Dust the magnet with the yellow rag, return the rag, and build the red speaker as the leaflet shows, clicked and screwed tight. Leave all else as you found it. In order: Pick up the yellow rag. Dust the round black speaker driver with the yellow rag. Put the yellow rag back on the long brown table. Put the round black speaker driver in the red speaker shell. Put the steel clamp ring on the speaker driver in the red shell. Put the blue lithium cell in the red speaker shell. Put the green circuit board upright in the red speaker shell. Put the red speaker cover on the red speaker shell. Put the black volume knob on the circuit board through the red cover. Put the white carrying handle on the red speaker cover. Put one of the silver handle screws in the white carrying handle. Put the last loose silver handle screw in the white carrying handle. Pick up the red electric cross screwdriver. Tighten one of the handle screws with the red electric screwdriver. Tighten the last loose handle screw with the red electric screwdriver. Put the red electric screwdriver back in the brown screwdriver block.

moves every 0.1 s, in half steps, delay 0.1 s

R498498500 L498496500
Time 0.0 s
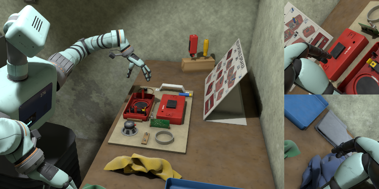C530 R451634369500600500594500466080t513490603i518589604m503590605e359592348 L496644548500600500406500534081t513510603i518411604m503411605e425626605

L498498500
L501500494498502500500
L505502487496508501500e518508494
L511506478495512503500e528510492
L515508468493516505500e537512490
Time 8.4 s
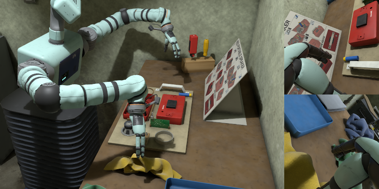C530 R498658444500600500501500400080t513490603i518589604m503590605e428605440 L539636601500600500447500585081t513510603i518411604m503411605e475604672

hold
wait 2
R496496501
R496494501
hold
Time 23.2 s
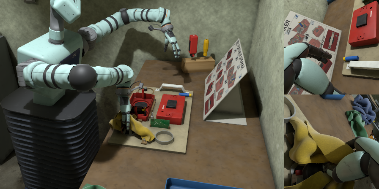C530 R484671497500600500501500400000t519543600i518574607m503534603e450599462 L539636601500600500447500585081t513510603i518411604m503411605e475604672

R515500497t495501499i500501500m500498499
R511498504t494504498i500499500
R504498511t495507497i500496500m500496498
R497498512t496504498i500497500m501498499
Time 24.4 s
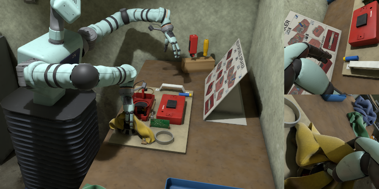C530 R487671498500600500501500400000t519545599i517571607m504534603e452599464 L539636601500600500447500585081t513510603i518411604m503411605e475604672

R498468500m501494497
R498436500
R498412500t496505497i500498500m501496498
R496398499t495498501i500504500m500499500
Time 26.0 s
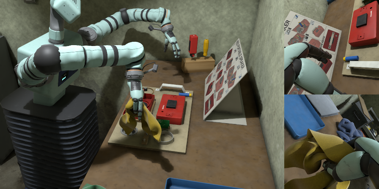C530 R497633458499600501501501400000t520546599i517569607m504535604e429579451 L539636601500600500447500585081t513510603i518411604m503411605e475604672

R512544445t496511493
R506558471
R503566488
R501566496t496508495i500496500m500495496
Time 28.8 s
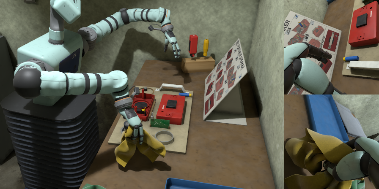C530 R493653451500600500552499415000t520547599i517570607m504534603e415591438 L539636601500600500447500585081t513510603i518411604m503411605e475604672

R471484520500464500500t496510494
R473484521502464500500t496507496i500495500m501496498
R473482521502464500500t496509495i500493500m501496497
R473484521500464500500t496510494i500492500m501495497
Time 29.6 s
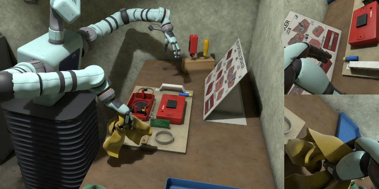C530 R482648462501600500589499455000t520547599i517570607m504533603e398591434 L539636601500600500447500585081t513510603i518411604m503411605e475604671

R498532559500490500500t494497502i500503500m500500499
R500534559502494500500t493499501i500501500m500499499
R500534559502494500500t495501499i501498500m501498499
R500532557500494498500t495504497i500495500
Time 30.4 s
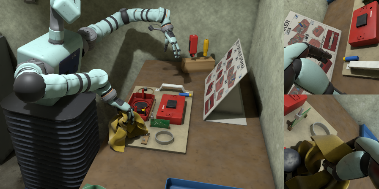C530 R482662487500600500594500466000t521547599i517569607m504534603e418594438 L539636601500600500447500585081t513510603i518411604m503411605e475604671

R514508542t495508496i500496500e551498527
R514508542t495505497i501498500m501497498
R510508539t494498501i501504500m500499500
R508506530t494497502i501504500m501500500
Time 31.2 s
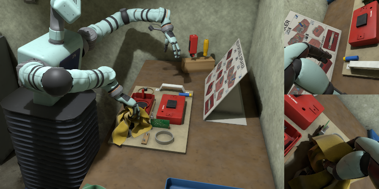C530 R487666501500600500594500466000t521547600i517574607m505535604e434595446 L539636601500600500447500585081t513510603i518411604m503411605e475604672

hold
hold
hold
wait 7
R496502499
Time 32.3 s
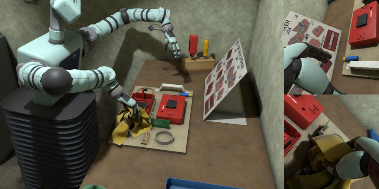C530 R487666501500600500594500466000t521547600i517574607m504535603e434595446 L539636601500600500447500585081t513510603i518411604m503411605e475604672

R494508499
R495508497
R497508497
R497508497
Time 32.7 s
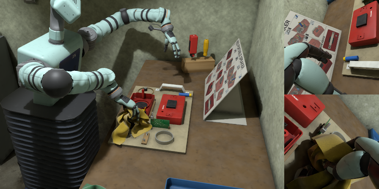C530 R486668500500600500594500466000t521547600i517574607m504535603e434596446 L539636601500600500447500585081t513510603i518411604m503411605e475604672

R496508499498498500500
R496508499
R495508497500500500500
R495508497
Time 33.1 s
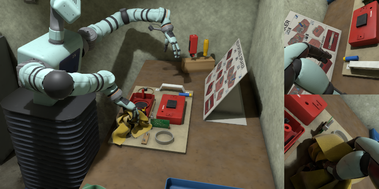C530 R486670500500600499594500467000t521547600i517574607m504535603e434597446 L539636601500600500447500585081t513510603i518411604m503411605e475604672

R497506497
R498496500t493500499i500498500m500498499
Rt494502499i500496500m500497499
hold
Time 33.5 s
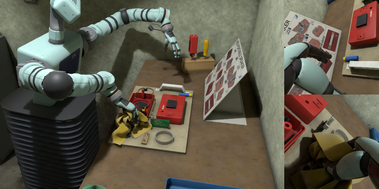C530 R486671500500600500594500467000t521546599i517573607m505535603e434597446 L539636601500600500447500585081t513510603i518411604m503411605e475604672

hold
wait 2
Rt492500500i500501500m499498498
R496494499t492498501i500502500m499498499
R492488498
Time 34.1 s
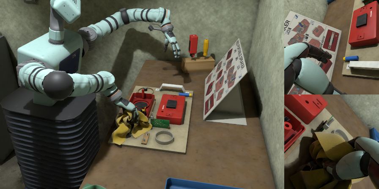C530 R486671500500600500594500467000t522546599i517572607m505535604e434597446 L539636601500600500447500585081t513510603i518411604m503411605e475604672

R484486497
R478488495
R483494502
R491498512
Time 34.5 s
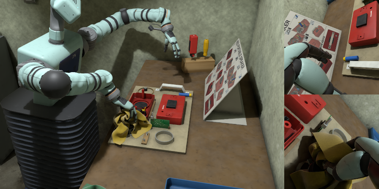C530 R483669500500600500594500467000t521546600i517573607m504534604e432596445 L539636601500600500447500585081t513510603i518411604m503411605e475604672

R493500515
R489500514
R484498509
R481498502
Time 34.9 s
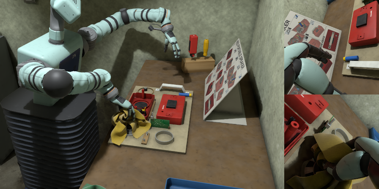C530 R482669502500600499594500466000t521546600i517573607m504534604e434596447 L539636601500600500447500585081t513510603i518411604m503411605e475604672

R480500496
R484500490
R488500487
R493500484
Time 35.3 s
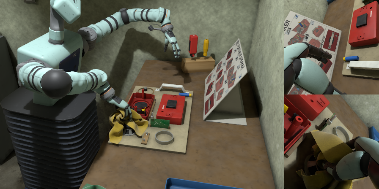C530 R478670502500600500594500466000t521546600i517573607m504534604e433596446 L539636601500600500447500585081t513510603i518411604m503411605e475604672

R498500483
R503500484
R511500488
R514500493
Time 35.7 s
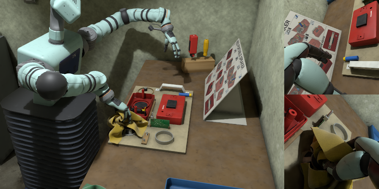C530 R478670499500600500594500467000t521546600i517573607m504534604e430596443 L539636601500600500447500585081t513510603i518411604m503411605e475604672

R515498499
R513498505
R510500510
R505498513
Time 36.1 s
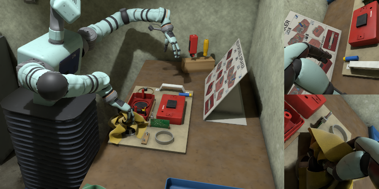C530 R482670498500600500594500467000t521546600i517573607m504534604e431597444 L539636601500600500447500585081t513510603i518411604m503411605e475604672

R501498516t494500500i501499500m500499499
R494500517t493499500i501500500
R487498514
R482498508t494500500i500499500
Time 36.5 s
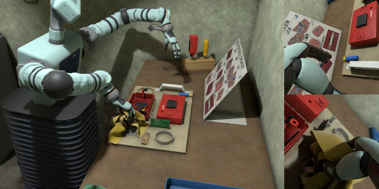C530 R482671502500600499594500466000t521546599i517574607m504534603e435597446 L539636601500600500447500585081t513510603i518411604m503411605e475604671

R481500502t494499501i500499500
R480500496
R484500490t494500500i500498500
R487500485t494502499i500496501m500498499
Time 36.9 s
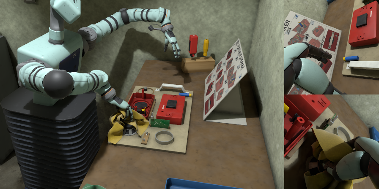C530 R479671503500600499594499467000t521546600i517575606m504534603e434597446 L539636601500600500447500585081t513510603i518411604m503411605e475604672

R492500482t494505497i500494500m500497498
R498500481t495507496i500492500
R506500483t495509495i500491500m500496497
R511500486t496511493i500490500m500495496
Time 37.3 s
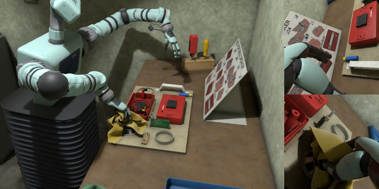C530 R478670499501600499594499467000t521547599i517571607m504534603e431597444 L539636601500600500447500585081t513510603i518411604m503411605e475604672

R514500493
R515500497
R509500506
R501500513
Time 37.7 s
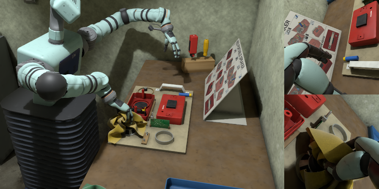C530 R481670498500600499594500467000t521547599i517569607m504533602e430597443 L539636601500600500447500585081t513510603i518411604m503411605e475604671

R497498512
hold
Rt495510495i500494500m500496498
Rt495506497i500498500m500498499
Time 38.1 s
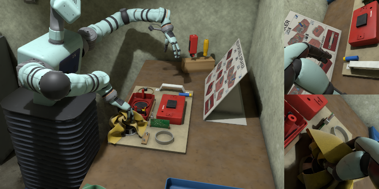C530 R481670500500600499594500467000t521547599i517569607m504534603e432597445 L539636601500600500447500585081t513510603i518411604m503411605e475604671

R498496500t494505498
R499474496500504500500t493498501i500504500m500499500
R502446490500508500500i500503500
R503420488502510500500m500499500
R503402484502512500500
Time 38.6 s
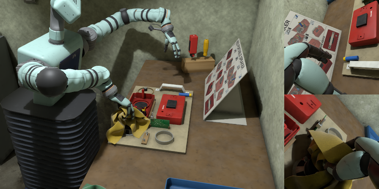C530 R481663499500600500593500463000t520546600i517573607m504534603e430593444 L539636601500600500447500585081t513510603i518411604m503411605e475604672

R504398474500516500500t494501499i500498500m500499499
R506402464500522500500t495504498i500496500m500498498
R509426451500530500500t495507497i500494500m500497498
R510452437498534500500t495509495i500493500m500496497
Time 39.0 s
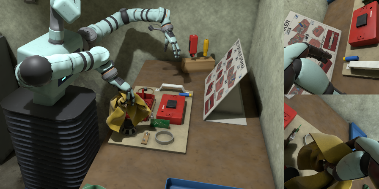C530 R483641492500600501586500450000t520546599i517572607m504534603e421584444 L539636601500600500447500585081t513510603i518411604m503411605e475604672

R509472428498536500500t496511494i500491500
R510482424500536500500t496512493i500491500m500494496
R510486424498536500500
R508486424498538500500
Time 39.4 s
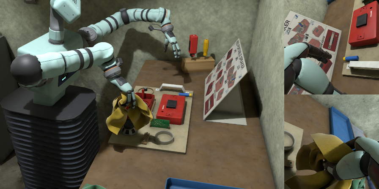C530 R485636476500600501569501428000t521547599i517569607m504534603e415582442 L539636601500600500447500585081t513510603i518411604m503411605e475604671

R512488427498538500500
R517490432498536500500
R521494439498536500500
R524498446498536500500
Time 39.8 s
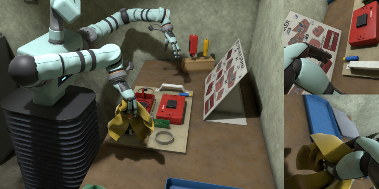C530 R489634461500600501546501411000t521547599i517569607m504534603e414582441 L539636601500600500447500585081t513510603i518411604m503411605e475604672

R529502451498536500500
R530504455498536500500
R530510457498536500500
R529518459498534500500
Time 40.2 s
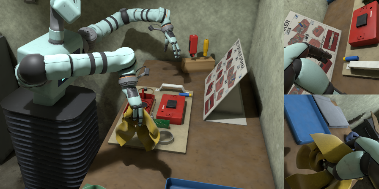C530 R495635450500600501520501402000t521547599i517569607m504534603e420582444 L539636601500600500447500585081t513510603i518411604m503411605e475604672

R524534466498528500500
R515554477498520500500
R507564487498510498500
R501566494
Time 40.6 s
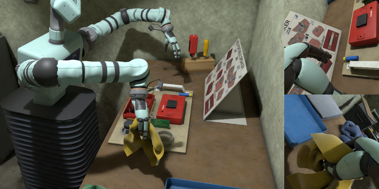C530 R500644444499600501501501400000t521547599i517569607m504534603e429586446 L539636601500600500447500585081t513510603i518411604m503411605e475604672

R498566498t495507496i500497500m500496498
R498566500498500500500t494500500i500503500m500499500
R496566501t494498501i500504500
R496566501
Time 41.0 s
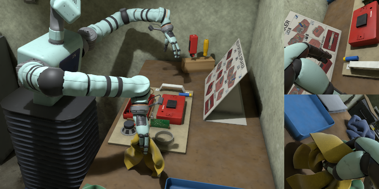C530 R501660444500600500501500400000t520546600i517571607m504535604e432594445 L539636601500600500447500585081t513510603i518411604m503411605e475604672

R498564502
R498564502
R498556500
R498542500
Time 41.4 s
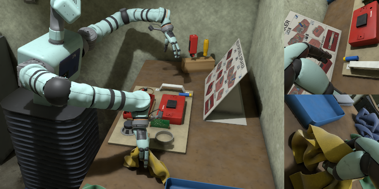C530 R501675444500600500501500400000t520546600i517573607m504534604e435602445 L539636601500600500447500585081t513510603i518411604m503411605e475604672

R498524500
hold
hold
hold
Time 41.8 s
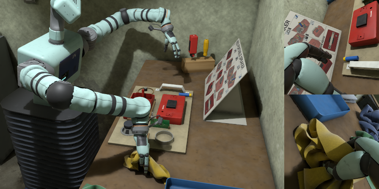C530 R501680444500600500501500400000t520546600i517573607m504534604e436606445 L539636601500600500447500585081t513510603i518411604m503411605e475604672

hold
Rt494496502i500502500m500501500
Rt493481506i501507500m499511503
Rt492463507i502509499m499528506
Rt494454504i502510499m501543504
Rt497462498i502508498m502539499
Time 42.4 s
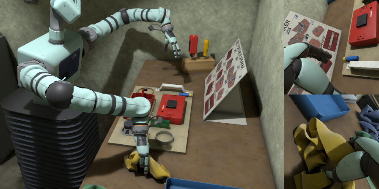C530 R501680444500600500501500400020t516530606i518579607m503546607e436606445 L539636601500600500447500585081t513510603i518411604m503411605e475604672

Rt499476496i501506499m502524497
Ri501504499m501513497
Rm501508498
hold
